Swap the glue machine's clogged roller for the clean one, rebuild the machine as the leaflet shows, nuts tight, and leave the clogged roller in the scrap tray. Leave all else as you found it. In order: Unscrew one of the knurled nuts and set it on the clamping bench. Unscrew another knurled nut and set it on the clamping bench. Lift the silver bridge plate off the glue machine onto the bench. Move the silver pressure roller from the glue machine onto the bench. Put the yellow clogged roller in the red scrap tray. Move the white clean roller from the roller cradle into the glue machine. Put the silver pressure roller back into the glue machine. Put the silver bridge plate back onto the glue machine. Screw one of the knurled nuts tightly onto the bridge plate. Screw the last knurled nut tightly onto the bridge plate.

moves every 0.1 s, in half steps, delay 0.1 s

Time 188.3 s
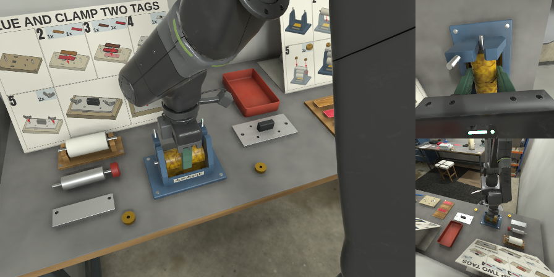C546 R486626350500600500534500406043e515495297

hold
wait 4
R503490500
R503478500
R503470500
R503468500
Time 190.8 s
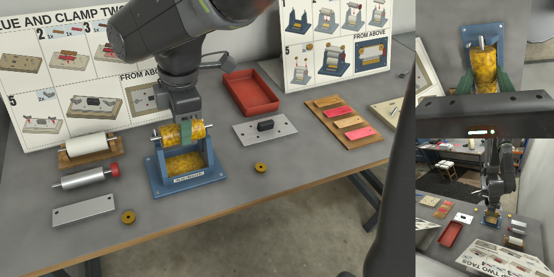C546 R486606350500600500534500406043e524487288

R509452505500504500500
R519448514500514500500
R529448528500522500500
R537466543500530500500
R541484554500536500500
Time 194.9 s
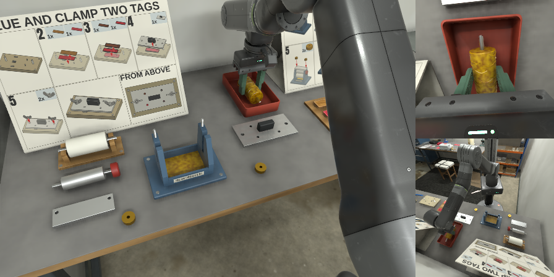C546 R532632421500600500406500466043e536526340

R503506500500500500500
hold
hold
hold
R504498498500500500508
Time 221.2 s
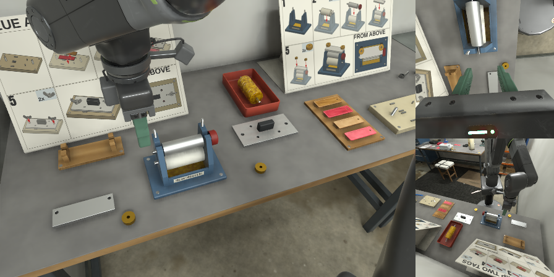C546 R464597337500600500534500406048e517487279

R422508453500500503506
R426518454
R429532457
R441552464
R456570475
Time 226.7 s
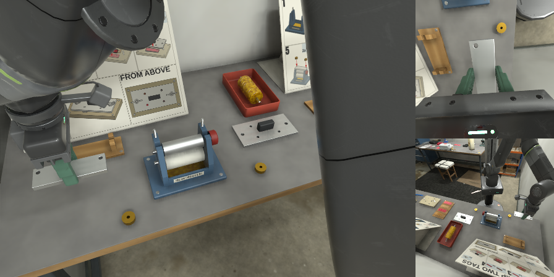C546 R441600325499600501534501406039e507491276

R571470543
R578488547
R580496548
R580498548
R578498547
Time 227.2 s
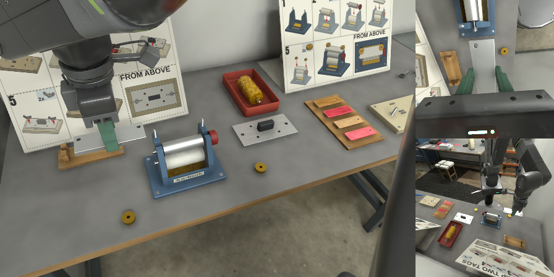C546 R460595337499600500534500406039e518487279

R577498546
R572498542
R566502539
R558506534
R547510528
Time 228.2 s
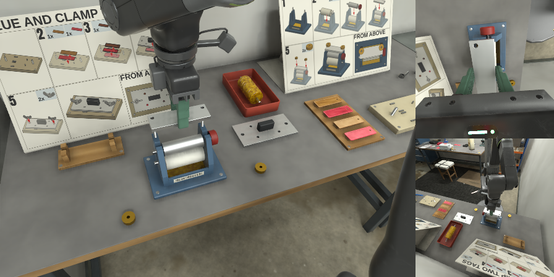C546 R485600353500600500534501406039e525487287

R503514500
hold
hold
hold
R503504500
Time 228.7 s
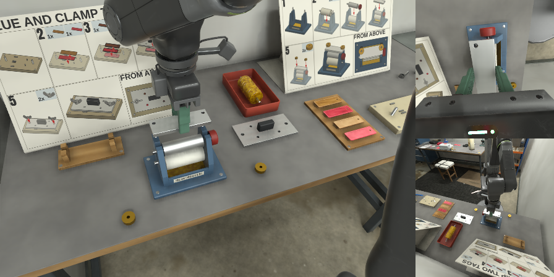C546 R486602353500600501534501406039e524487288

R501510498
R503512497
R504510498
R504510498
R504512498
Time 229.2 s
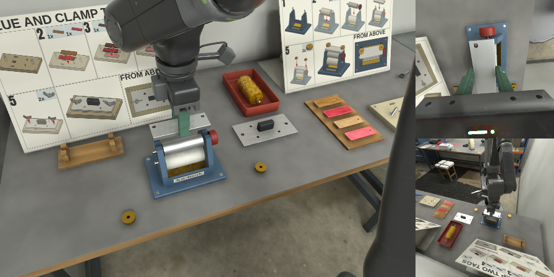C546 R485605353500600501534501406039e523488289

R503512500
R503510500
R504510498
R504512498
R504512498
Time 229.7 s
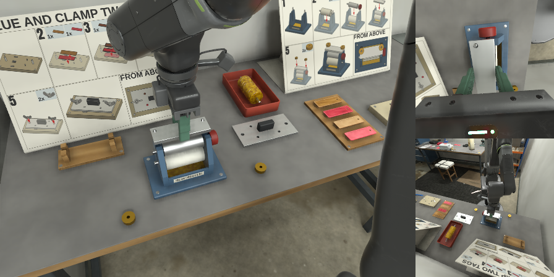C546 R485608353500600501534501406039e522489290

R503510500
hold
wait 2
R504500498500500500515
hold
hold
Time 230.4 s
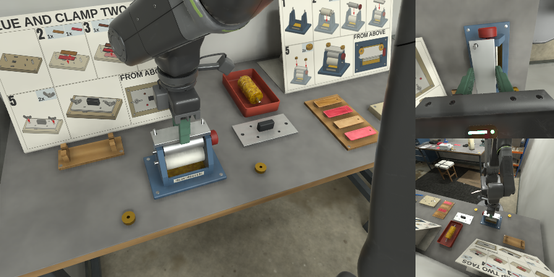C546 R485609353500600501534501406039e521490291

hold
R503500500
hold
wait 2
R503488500
R503476500500500500503
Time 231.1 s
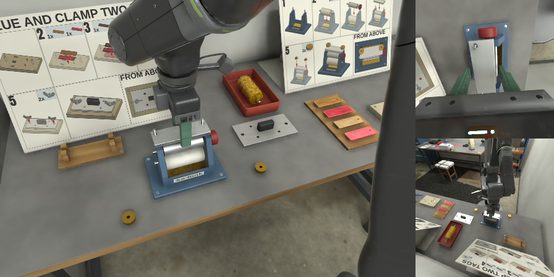C546 R486609353500600500534500406054e522489290

R501462498
R500454494500496500496
R488458477500484500500
R476470458500474500491
R466484444500468500500
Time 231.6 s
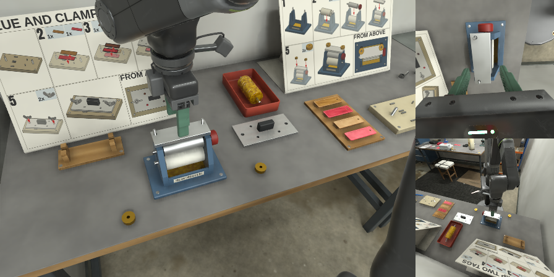C546 R482598348500600501544501410056e525485283

R463496442500466500491
R465504443499466502500
R468508443499466502500
R468508443500466500500
R466510441500466500496
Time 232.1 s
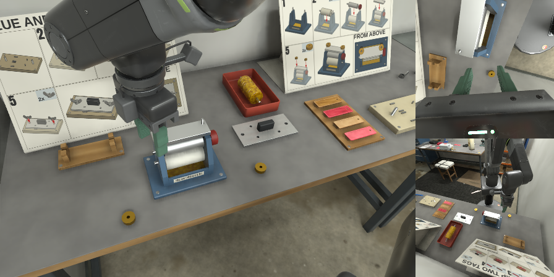C546 R472599332500600501570501429047e523484276

R465518443499466502500
R467526447499466502500
R470546452500468500500
R473564461500470500500
R481576476499478502500
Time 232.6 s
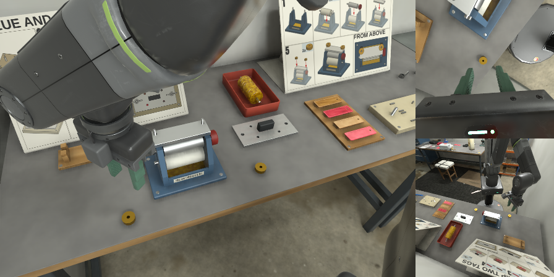C546 R463609318500600501588500453043e515486273

R492578491499486502503
R497572497500490500500
R498562499500494500500
R500550497500496503496
R501540498
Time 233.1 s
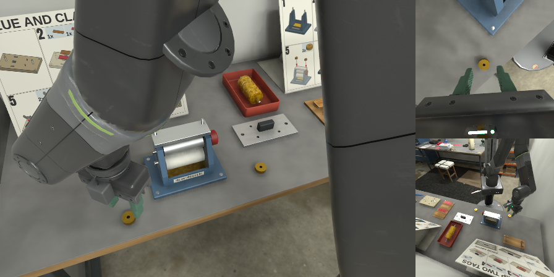C546 R461627317500600500592500461046e503494278

R503532500500498500500
R503526500
R503520500500500500504
R503516500500500500514
R502512501
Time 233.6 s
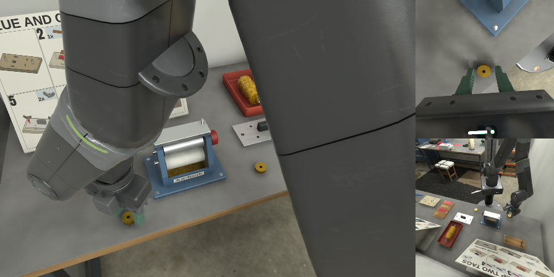C546 R461634317500600500593500462040e499497281

R500512500
R503508500502500501488
hold
hold
hold
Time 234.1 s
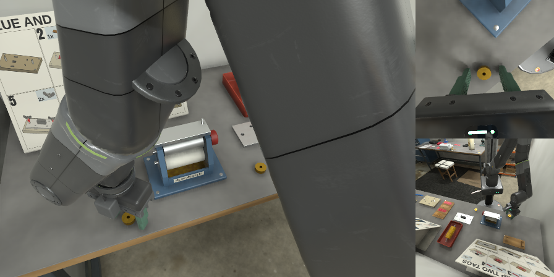C546 R461636317500600501593501462040e498498281

hold
hold
R502500501500500500493
R500500500500500500460
hold
hold
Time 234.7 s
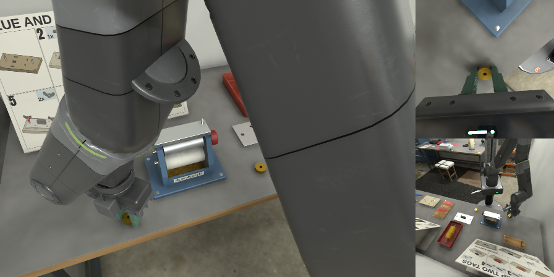C546 R460636317500600501593500462025e497498281

hold
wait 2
R504488501
R504476501499498502500
R504462501499494502500
R503450500500490500500
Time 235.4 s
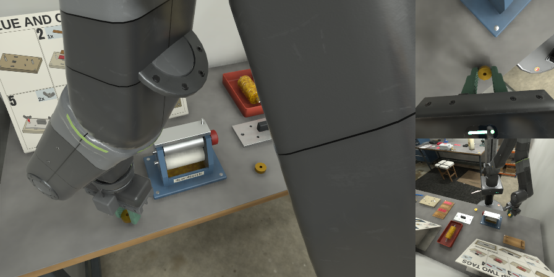C546 R461631317499600500593501464025e501496280

R503434503500482500500
R505426504500474500500
R506422505500468500500
R506424505500466500500
R505428510500466500500
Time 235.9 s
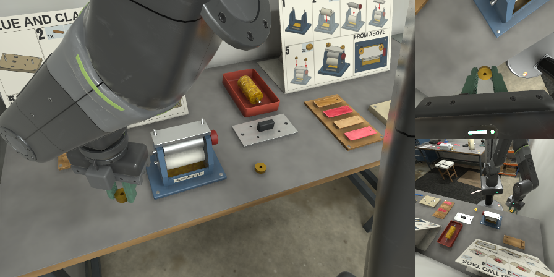C546 R461611318499600500599501488025e513487274

R510436516500466500500
R513444527500464500500
R518454540500464500500
R522466557501466498500
R529480570501468498500
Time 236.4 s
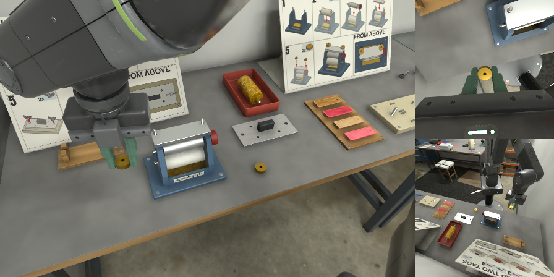C546 R464597327499600500598501521025e521484274

R531490574500470500500
R529494573500472500500
R526498565500474500500
R522504557500476500500
R517510544500480500500
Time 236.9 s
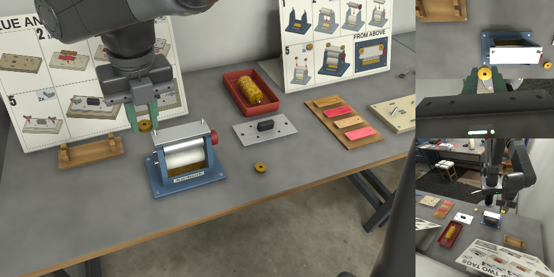C546 R471596346499600499589501545025e520487283

R515516532503486500500
R511518518503490500500
R506520505500494500500
R502520501
R503516500500498500500
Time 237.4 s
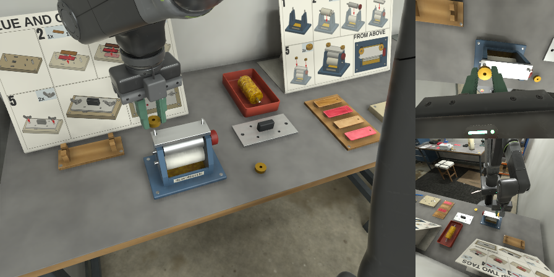C546 R472601350500600500585500553025e518490288

hold
hold
R501500498
hold
hold
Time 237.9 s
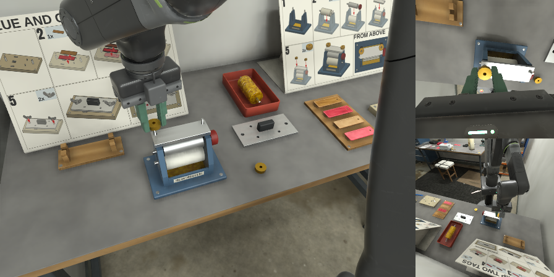C546 R472602350500600500585500553025e518490288

hold
R503504503
R503506503
R502508501
R503508500
R503508500
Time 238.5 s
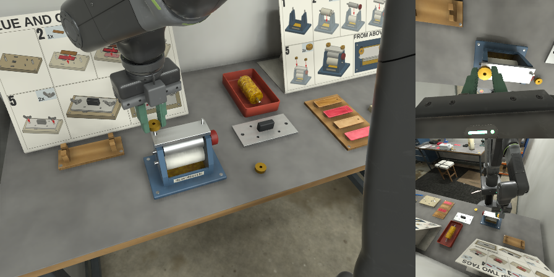C546 R472603351500600500585500553025e517490289

R503508500
R503508500
R503508500
R503508500
R503508500
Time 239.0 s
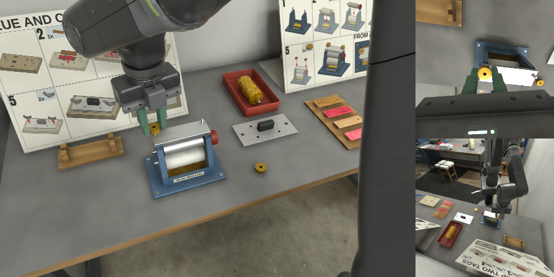C546 R472606351500600500585500553025e516491289

hold
hold
R503504500500514500500
R503504500500530500500
R503506500502546501500
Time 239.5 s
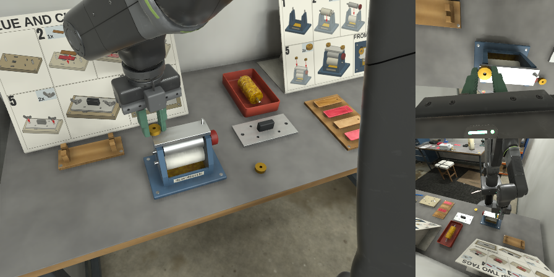C546 R472606351500600500590500544025e516491290

R503506500502562501500
R503506500499582502500
R503504500499598502500
R503504500499604502500
R503504500500606500500
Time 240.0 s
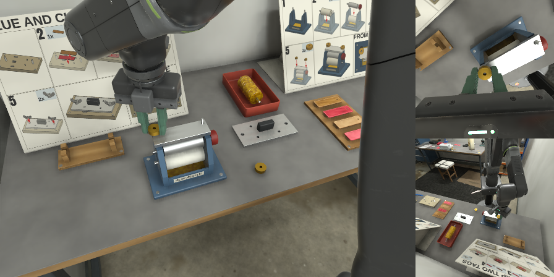C546 R472606351500600500595501469025e516491289

R503504500500608500500
R503504500500608500500
R502504501499608502500
R502504501499606502500
R502504501500606500500
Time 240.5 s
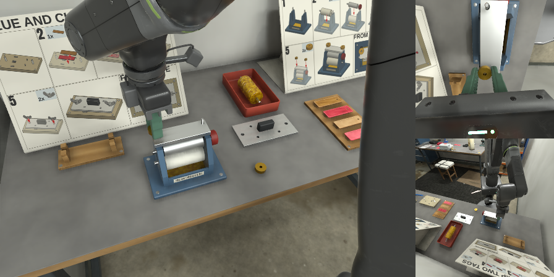C546 R472606351500600500526500404024e516491290

R502504501500608500500
R502504501500608500500
R502504501500606500500
R502504501500606500500
R502504501500608500500
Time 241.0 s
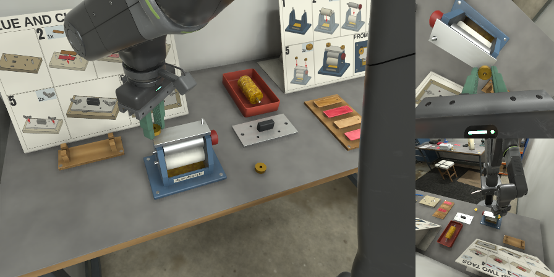C546 R472606351500600500434500425024e516491290

R502504501502608501500
R502504501502608501500
R502504501500606500500
R503504503499606502500
R503504503500608500500
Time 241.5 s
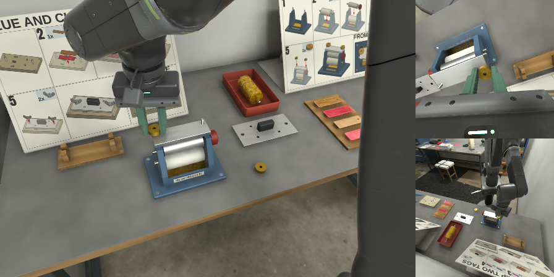C546 R472606351500600500401500514024e516491290

R503504503500608500500
R503504503502608501500
R503504503500608500500
R503504503500606500500
R504504501500606500500
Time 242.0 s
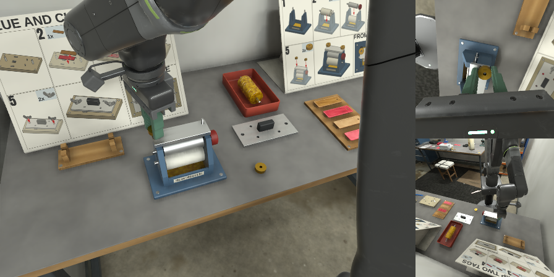C546 R472606351500600500457500591024e516491290

R504502501500608500500
R504502501500604500500
R504502501500590500500
R504502501500572500500
R504502501500542500500
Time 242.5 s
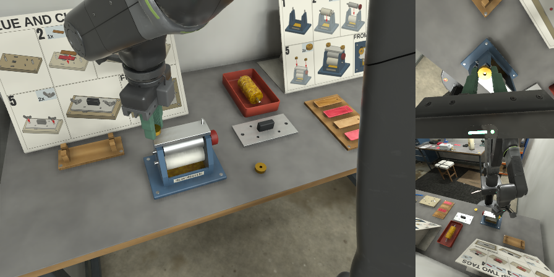C546 R472606351499600500541500591024e516491290

hold
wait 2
R504502501500500500515
R504502501500500500511
hold
hold
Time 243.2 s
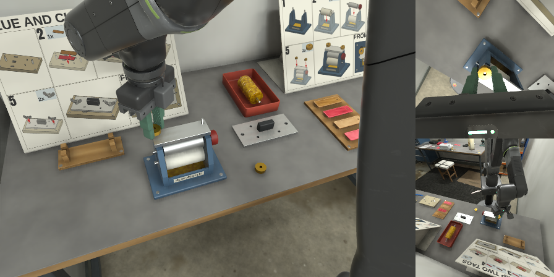C546 R472606351500600500546500589037e516491290

hold
hold
R501500498500492500500
R503500500500480500500
R503498500502464501500
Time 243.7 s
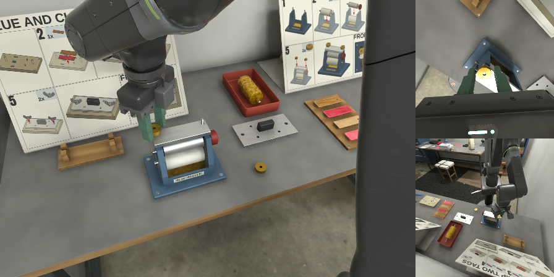C546 R472606351500600500540500592035e516491290

R503498500502448501500
R503500500500430500500
R503502500500412500500
R503500500500400500500
R503500500500396500500
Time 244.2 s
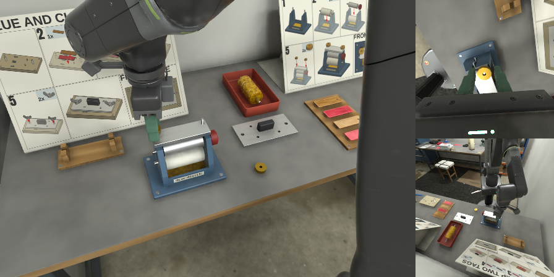C546 R472606351500600500471500596035e516491289

R503500500500396500500
R503500500500396500500
R503500500500396500500
R503500500500396500500
R503500500500396500500
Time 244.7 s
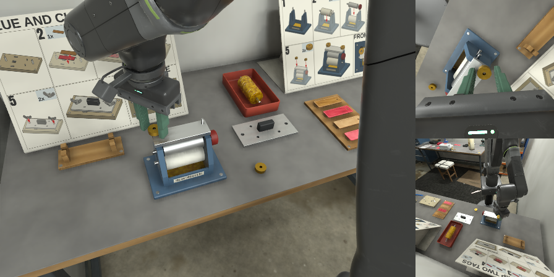C546 R472606351500600500405500530035e516491290

R503500500500396500500
R503500500500396500500
R503502500500396500500
R503502500500396500500
R503500500500396500500
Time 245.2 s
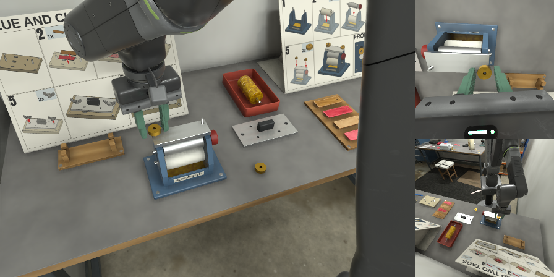C546 R472606351500600500422500438035e516491290

R503500500500396500500
R504500501502398501500
R504500501502398501500
R504500498500396500500
R503500497500396500500
